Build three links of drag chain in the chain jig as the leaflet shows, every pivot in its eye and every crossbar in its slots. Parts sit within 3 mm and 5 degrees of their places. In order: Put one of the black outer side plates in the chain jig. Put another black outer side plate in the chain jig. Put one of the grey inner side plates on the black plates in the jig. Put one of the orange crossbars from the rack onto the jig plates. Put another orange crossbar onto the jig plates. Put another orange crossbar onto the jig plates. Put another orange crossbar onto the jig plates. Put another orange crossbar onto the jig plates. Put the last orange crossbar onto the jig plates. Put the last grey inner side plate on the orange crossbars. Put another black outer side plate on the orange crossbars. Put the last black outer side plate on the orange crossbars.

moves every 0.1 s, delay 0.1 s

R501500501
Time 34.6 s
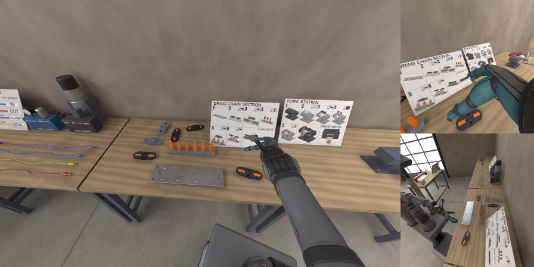C543 R555597336469568567588494547081t513490603i518589604m503590605e535555215 E522543

E490501
E466504
E432508
E400512
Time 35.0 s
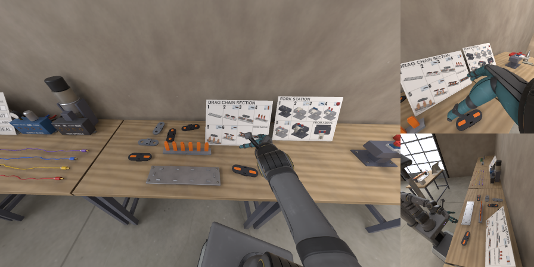C544 R547597340465568564585494553081t513490603i518589604m503590605e536555218 E518544

E378514
E371515
E382514
E409511
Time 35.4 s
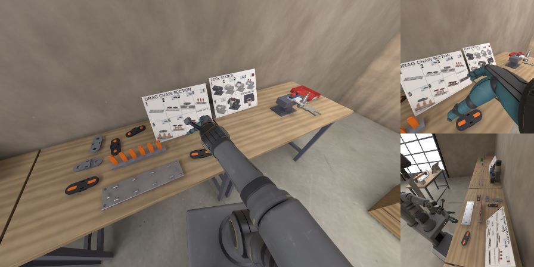C547 R486596349438568539549494587081t513490603i518589604m503590605e536553237 E489547

E445506
hold
hold
hold
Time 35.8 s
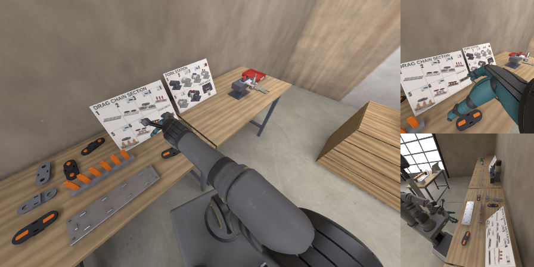C549 R457595342430568523526494596081t513490603i518589604m503590605e532553246 E475549

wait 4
Ri499500500m500493500
Ri497500500m500474495
Ri496500500m501455478
Ri496500500m502456461
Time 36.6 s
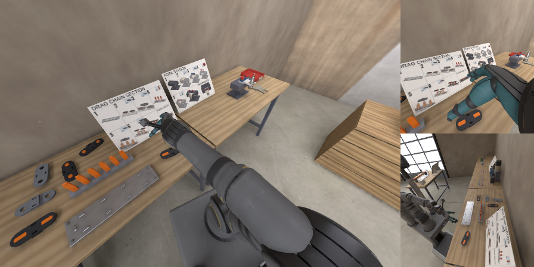C549 R456595342430568522525494597081t513490603i517589604m503586605e532553246 E474549

Rm501473463
Rm500490478
Rm501498494
Rm500499497
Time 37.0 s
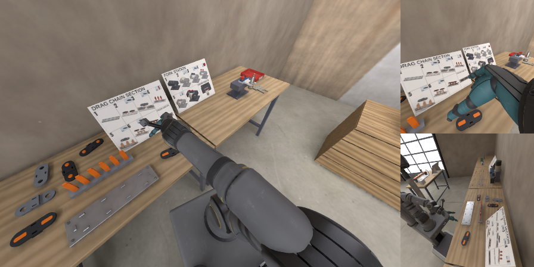C549 R456595342430568522525494597061t513490603i513588604m505538567e532553246 E474549

hold
Rm500500498 B501505502
B502514505
B504523509
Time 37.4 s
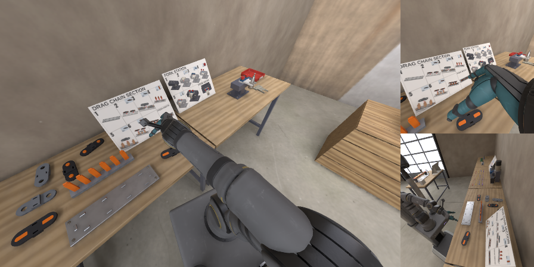C549 R456595342430568522525494597060t513489603i513588604m505536563e532553246 E474549

B505532512
B506540515
R499500500 B507547518
B508554521
